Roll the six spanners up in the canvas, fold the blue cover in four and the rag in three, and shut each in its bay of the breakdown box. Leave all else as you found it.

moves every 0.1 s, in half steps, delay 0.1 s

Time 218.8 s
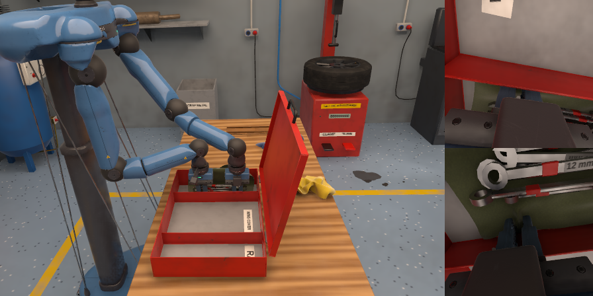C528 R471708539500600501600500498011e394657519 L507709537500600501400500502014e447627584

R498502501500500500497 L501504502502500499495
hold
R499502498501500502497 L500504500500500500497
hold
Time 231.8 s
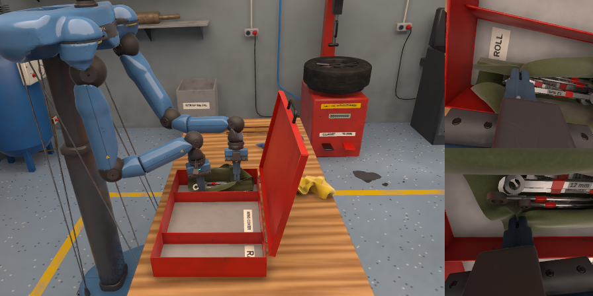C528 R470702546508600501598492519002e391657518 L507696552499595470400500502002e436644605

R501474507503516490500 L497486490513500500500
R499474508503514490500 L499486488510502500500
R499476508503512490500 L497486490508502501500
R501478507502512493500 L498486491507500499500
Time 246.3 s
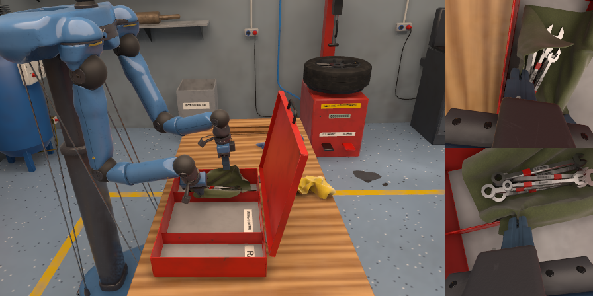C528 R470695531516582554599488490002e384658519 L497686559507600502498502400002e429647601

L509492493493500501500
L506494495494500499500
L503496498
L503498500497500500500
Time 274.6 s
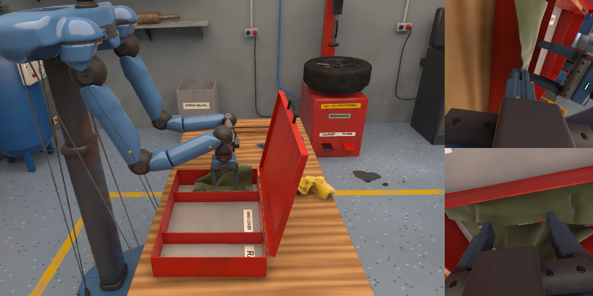C528 R495695544500600509400500503074e418653523 L500688572496556417499417444002e421653625

R503516500494500499492
R502514499497500500492
R502510499497500500492
R500506500498500501492
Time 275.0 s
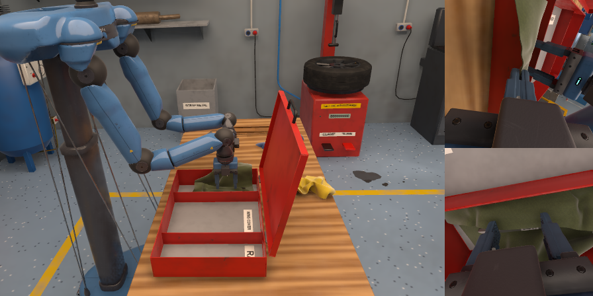C528 R496699544500600504400500502058e419653524 L499688572496556417499417444002e422653625

R501500502500500500492
R500498500502500499492
R498498501500500500492
R500500500500500500492
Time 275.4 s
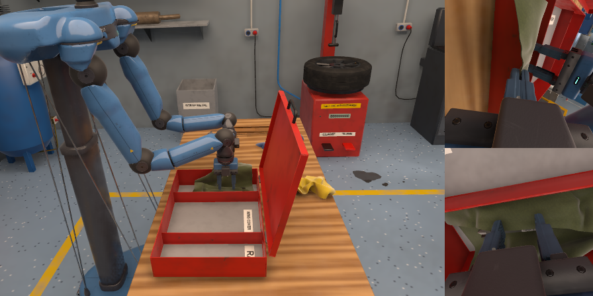C528 R496700544500600505400500502042e419653524 L500688572496556417499417444002e422653625

R500500500500500500492
hold
R500504500
R498508501
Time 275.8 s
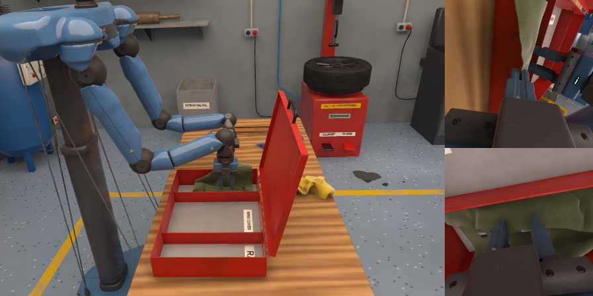C528 R496700544500600505400500502034e419653524 L500688572496556417499417444002e422653625

R497510500
R497510500
R497508500
R497508500
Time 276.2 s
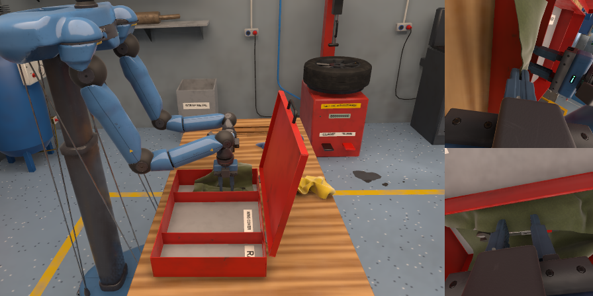C528 R496702544500600504400500502034e418653524 L499688572496556417499417444002e422653625

R498508501
hold
hold
hold
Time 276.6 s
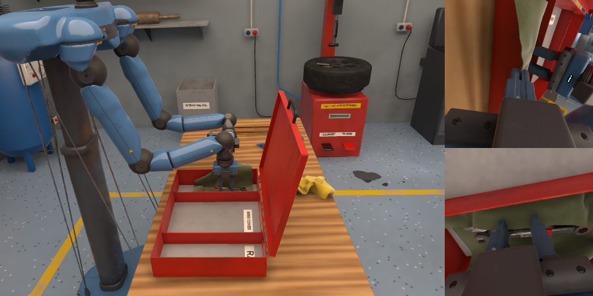C528 R495703544500600505400500502034e418653524 L500688572496556417499417444002e422653625

hold
hold
hold
hold
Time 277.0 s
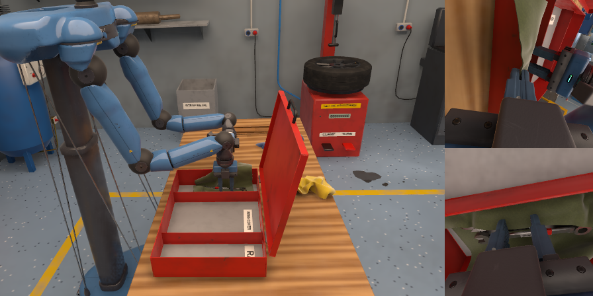C528 R495703544500600505400500502034e418653524 L500688572496556417499417444002e422653625

hold
hold
R499502498
R500504497
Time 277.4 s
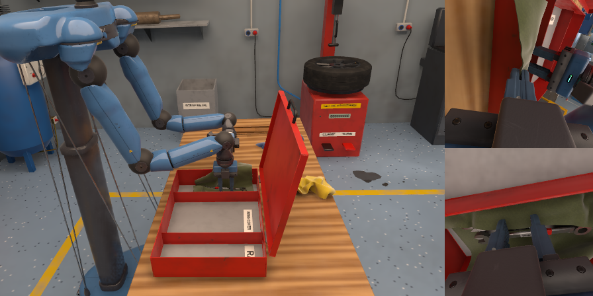C528 R495703544500600505400500502034e418653524 L500688572496556417499417444002e422653625

R500506497
R502508499
hold
R499506498
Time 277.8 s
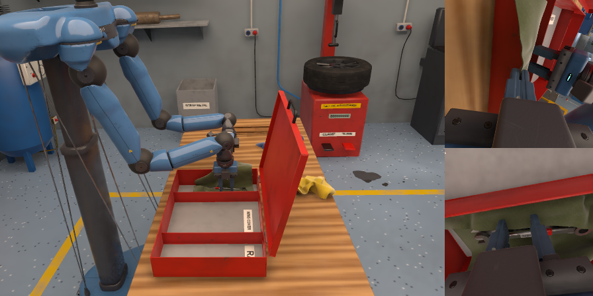C528 R496703544501600505400501502034e418653524 L499688572496556417499417444002e422653625

hold
hold
hold
hold
hold
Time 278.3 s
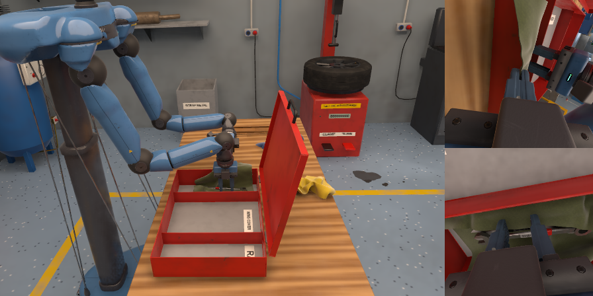C528 R496703544501600504400501502034e418653524 L499688572496556417499417444002e422653625

hold
hold
hold
hold
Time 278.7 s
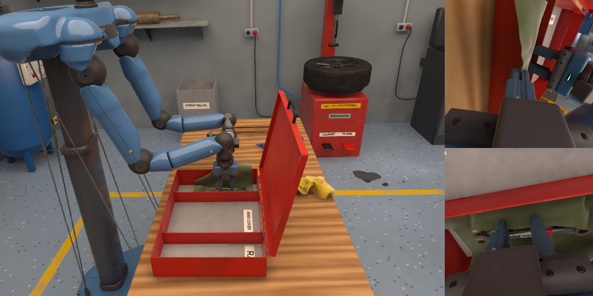C528 R496703544501600504400501502034e418653524 L499688572496556417499417444002e422653625

hold
hold
hold
hold
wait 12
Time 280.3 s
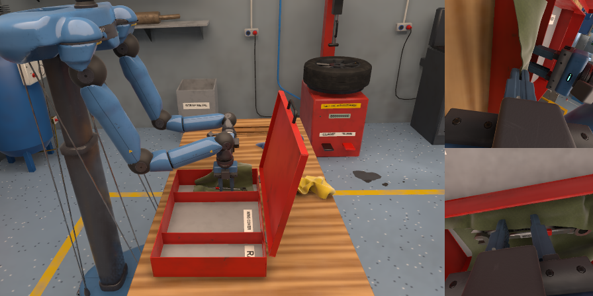C528 R496703544501600504400501502034e418653524 L499688572496556417499417444002e422653625

hold
hold
hold
hold
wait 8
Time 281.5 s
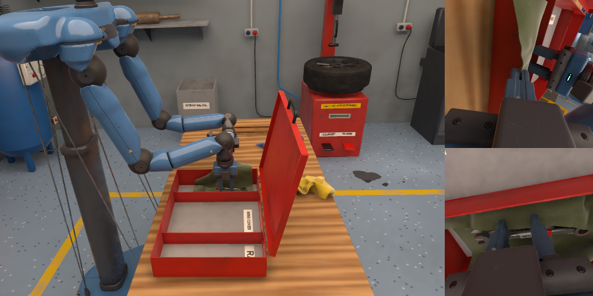C528 R496703544501600504400501502034e418653524 L499688572496556417499417444002e422653625

R497506500501500502493
hold
R499506498
hold
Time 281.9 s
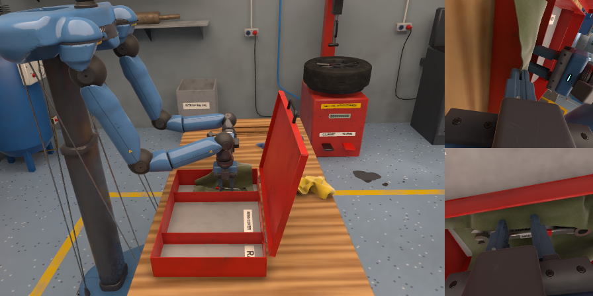C528 R496703544501600505400501502030e418653524 L499688572496556417499417444002e422653625

hold
hold
R497506500498500501493
hold
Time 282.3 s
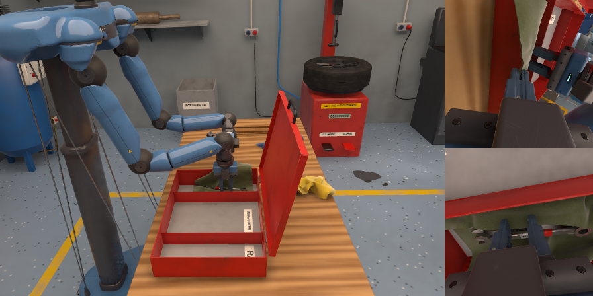C528 R496703544501600505400501502027e418653524 L499688572496556417499417444002e422653625

hold
R499506498
R499506498501500502494
hold
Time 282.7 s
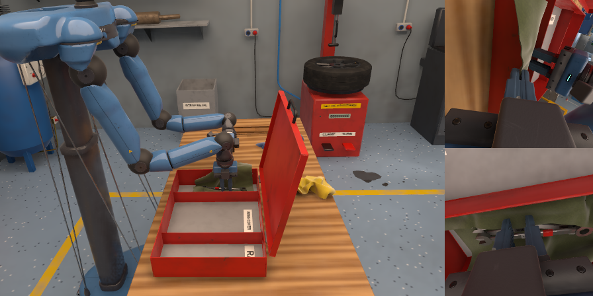C528 R496703544501600504400501502020e418653524 L499688572496556417499417444002e422653625

R497506500500500503497
hold
hold
R497506500501500502497
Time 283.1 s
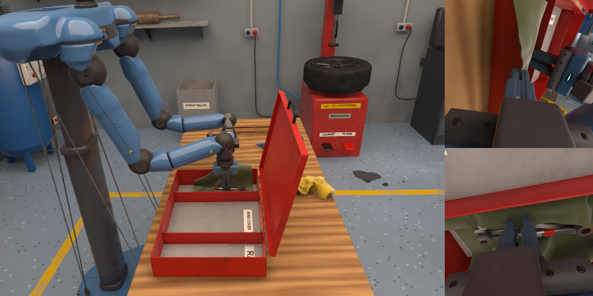C528 R496703544501600504400501502012e418653524 L499688572496556417499417444002e422653625

hold
R499506498500500503497
hold
R497506500500500500508
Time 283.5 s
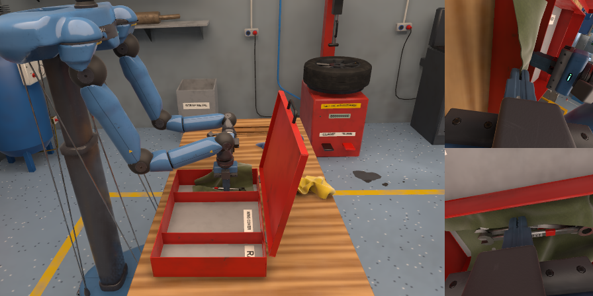C528 R496703544501600505400500502000e418653524 L499688572496556417499417444002e422653625

hold
hold
hold
R500506500500500503497
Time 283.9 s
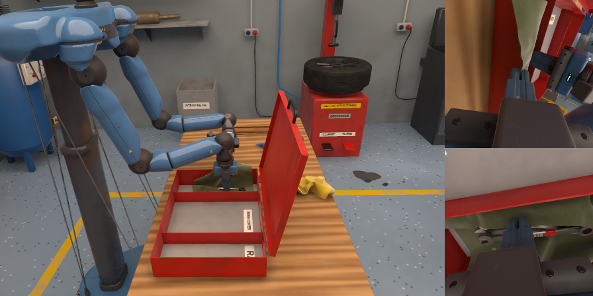C528 R496703544501600505400501502006e418653524 L499688572496556417499417444002e422653625

hold
hold
R499508498
hold
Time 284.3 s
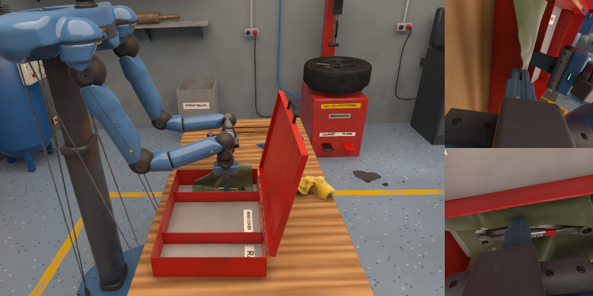C528 R496703544501600504400501502000e418653524 L499688572496556417499417444002e422653625

hold
hold
hold
hold
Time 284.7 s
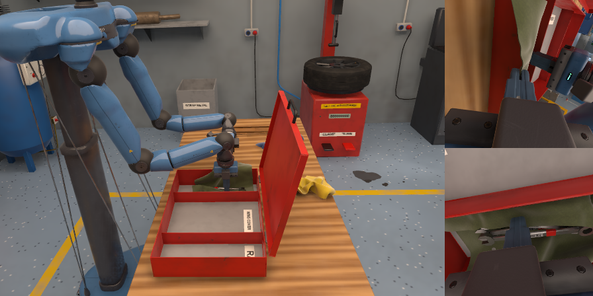C528 R496703544501600504400501502000e418653524 L499688572496556417499417444002e422653625

hold
hold
hold
hold
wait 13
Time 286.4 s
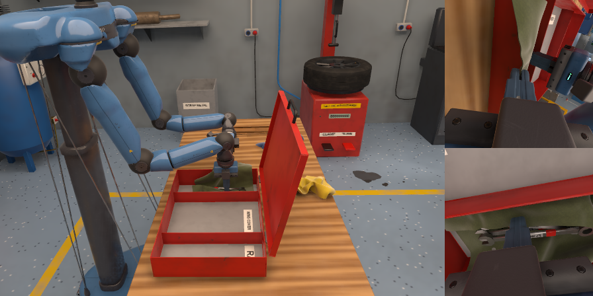C528 R496703544501600504400501502000e418653524 L499688572496556417499417444002e422653625

hold
hold
hold
hold
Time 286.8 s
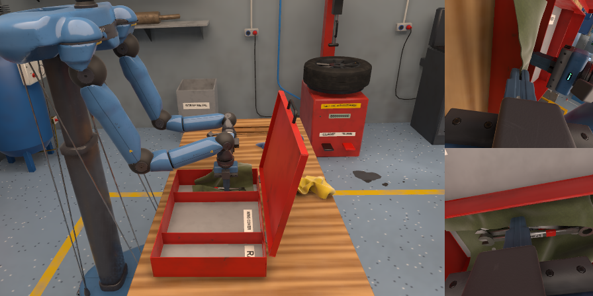C528 R496703544501600504400501502000e418653524 L499688572496556417499417444002e422653625

hold
hold
hold
hold
hold
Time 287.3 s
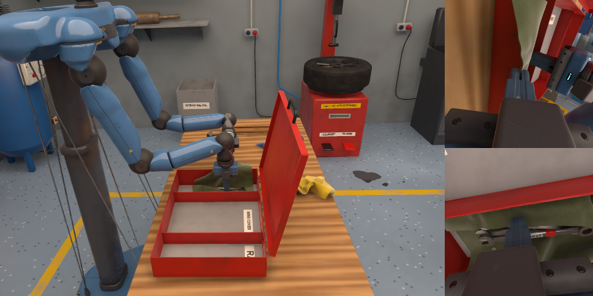C528 R496703544501600504400501502000e418653524 L499688572496556417499417444002e422653625

hold
hold
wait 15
R497506500
hold
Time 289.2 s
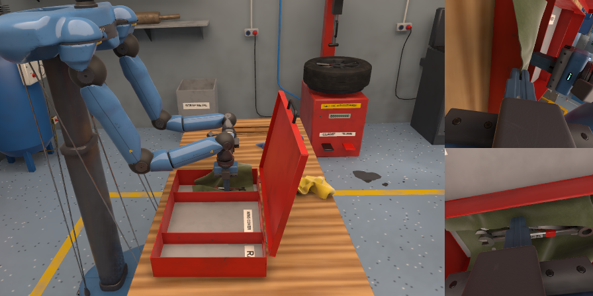C528 R496703544501600504400501502000e418653524 L499688572496556417499417444002e422653625

hold
hold
hold
hold
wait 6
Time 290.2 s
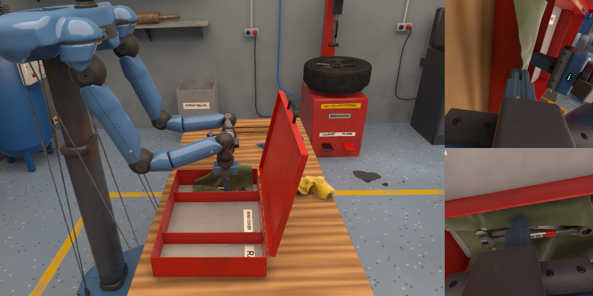C528 R496703544501600504400500502000e418653524 L499688572496556417499417444002e422653625

hold
hold
hold
hold
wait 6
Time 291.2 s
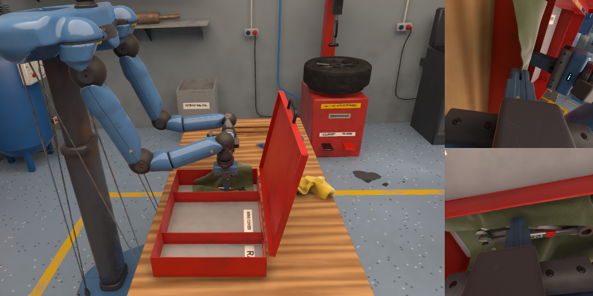C528 R496703544501600504400500502000e418653524 L499688572496556417499417444002e422653625

hold
hold
hold
hold
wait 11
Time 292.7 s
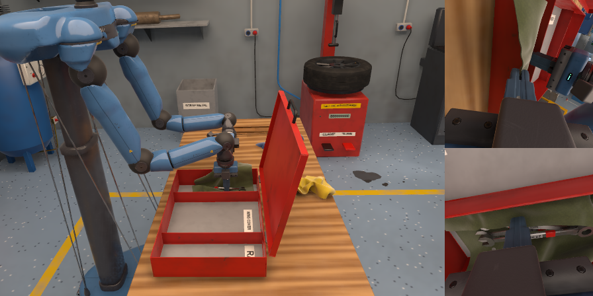C528 R496703544501600504400501502000e418653524 L499688572496556417499417444002e422653625

hold
hold
hold
hold
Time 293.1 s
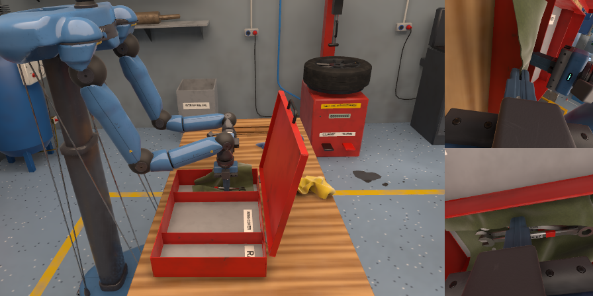C528 R496703544501600504400500502000e418653524 L499688572496556417499417444002e422653625

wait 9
R497508502
R499508506
R501506507
R502506509
R501506512
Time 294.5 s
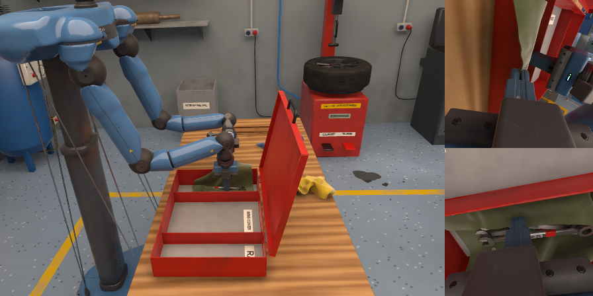C528 R496703544501600504400500502000e418653524 L499688572496556417499417444002e422653625

R501506512
R500506510
R501506507
hold
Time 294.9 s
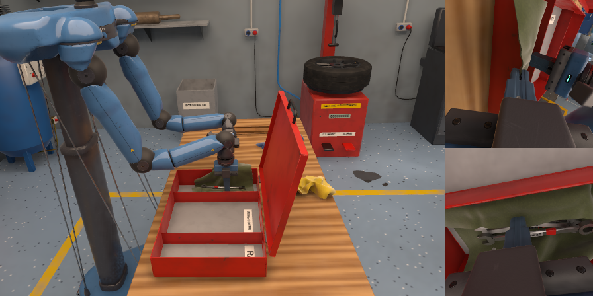C528 R496703547500600504400500502000e419653525 L499688572496556417499417444002e422653625

hold
hold
hold
hold
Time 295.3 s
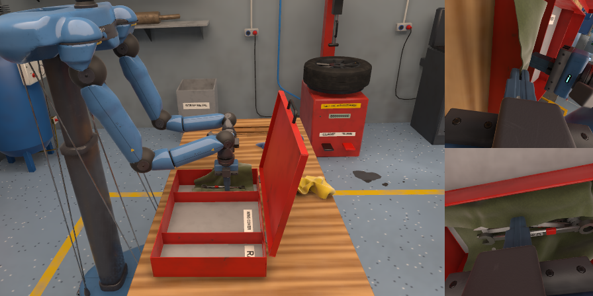C528 R496703547500600504400500502000e419653525 L499688572496556417499417444002e422653625

hold
hold
hold
hold
hold
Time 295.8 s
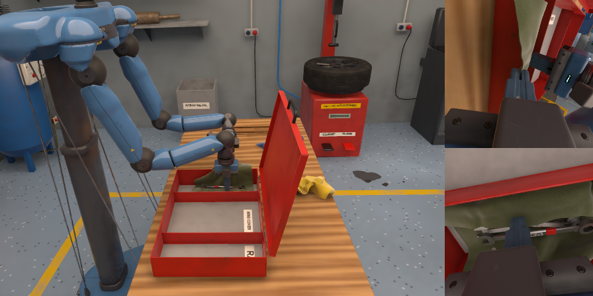C528 R496703547500600504400500502000e419653525 L499688572496556417499417444002e422653625

hold
hold
hold
hold
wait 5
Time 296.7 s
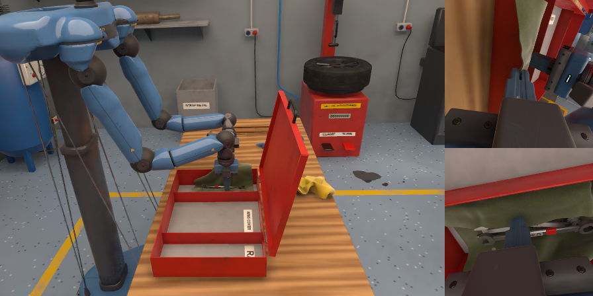C528 R496703547500600504400500502000e419653525 L499688572496556417499417444002e422653625

hold
hold
hold
hold
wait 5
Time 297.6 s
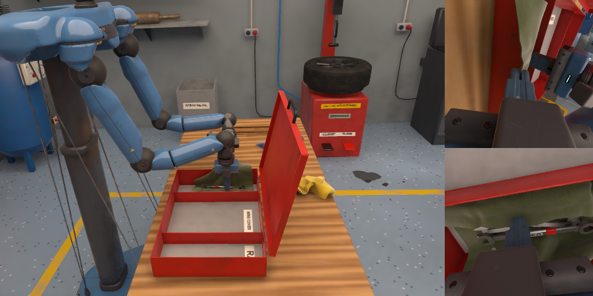C528 R496703547500600504400500502000e419653525 L499688572496556417499417444002e422653625

hold
hold
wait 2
R498504501
R498502501
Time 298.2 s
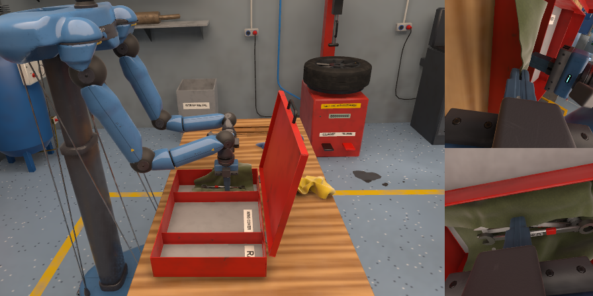C528 R496703547500600504400500502000e419653525 L499688572496556417499417444002e422653625

R501500502
R501498502500500500508
R500496500
R500494500500500500512
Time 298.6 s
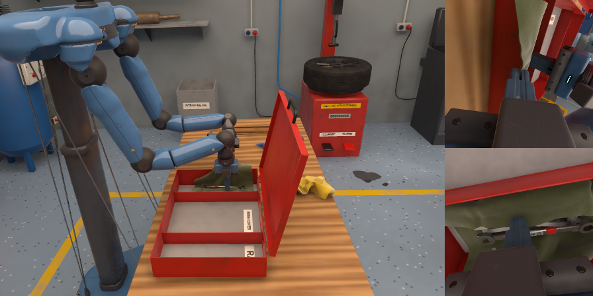C528 R497703547500600504400500502000e419653525 L500688572496556417499417444002e422653625

R500492500
R500492500500500500518
R500492500
R498492501502500499506
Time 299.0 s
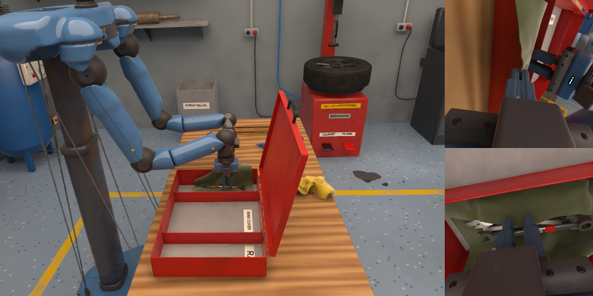C528 R496701547500600504400500502018e420652525 L500688572496556417499417444002e422653625

R498492501 L499496498503500500500
R500492500500500500506 L497492500506500501500
R500490500 L498488497510500500500
R497490500500500500506 L498486494514500499500
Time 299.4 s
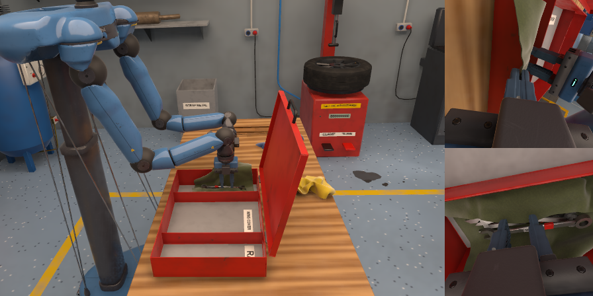C528 R496699547501600505400501502030e420653525 L499687572496558419499419442002e421653624

R495490496503498500500 L498484491517500499500
R495490494504498499506 L497484490517500499500
R494488495503498498500 L496482488522502498500
R491488495503496498506 L496482488524500499500
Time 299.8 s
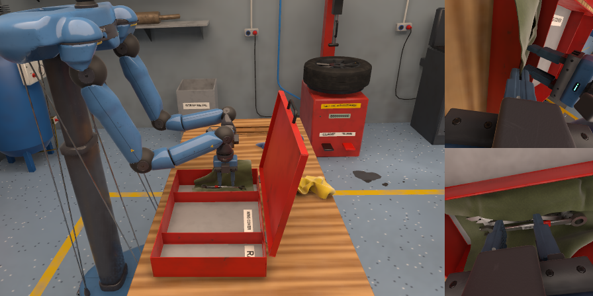C528 R496697547501600506400501501042e419653525 L499684570497567426499426433002e422653623

R491488495504496499500 L496482485527500499500
R489488493506496498500 L496482482530500499500
R488486494505496496500 L498482484530500499500
R488486494503494498500 L497486487527500499500
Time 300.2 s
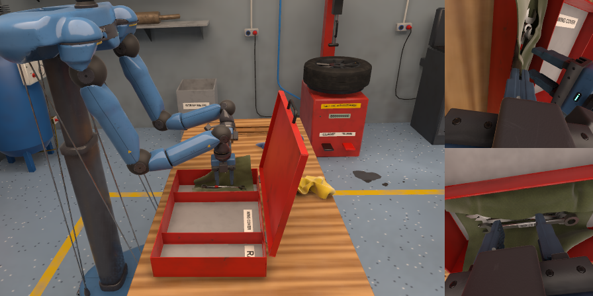C528 R494695545502599510400503498048e416654523 L498680567497581442498442419002e424652619

R488488494503494498500 L499490488522500498500
R486488495505494496505 L501492492514502499500
R484484495504490495500 L499498496510500500500
R481482495504486495500 L499502498
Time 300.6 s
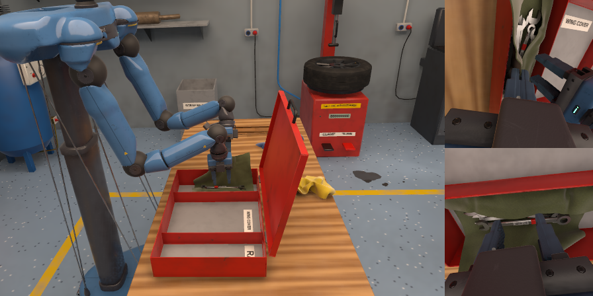C528 R490692544504599514400505494048e412655522 L498677564497590456497456410002e427650614

R479480493505478491500
R474484490504476489505
R471486489503474488497
R471488489503470488500
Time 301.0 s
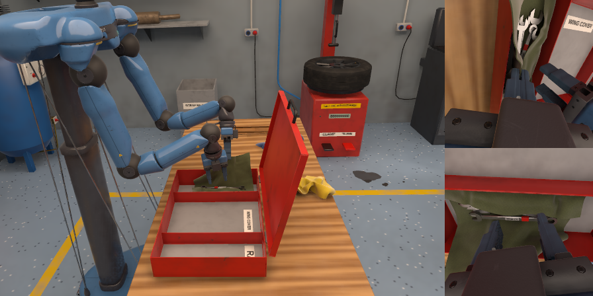C528 R486689542508598517402511481053e407656520 L498678564498590457498457410002e427650614

R471488492501468489500
R471488492500466487507
R471490492500466487500
R471492492499466488500
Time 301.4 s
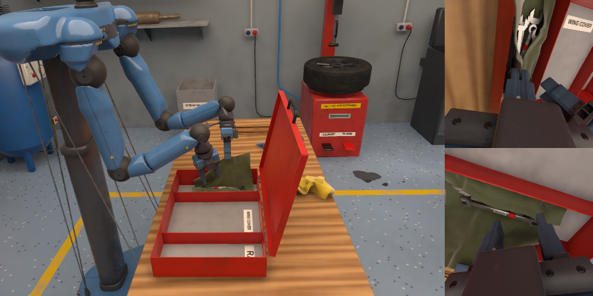C528 R480686540513597521412521458050e398657519 L498678564498590457498457410002e427650614

R472494494497468490500
R475494497497468490500
R474498500495470491500
R476500501495470491500
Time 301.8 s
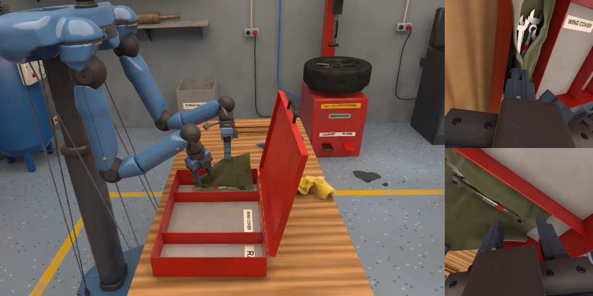C528 R474684538516596523428527436050e391658518 L498678564498590457498457410002e427650614

R474500502495470491500
R474500502493470491500
R475500504493470491500
R475500504493470491500
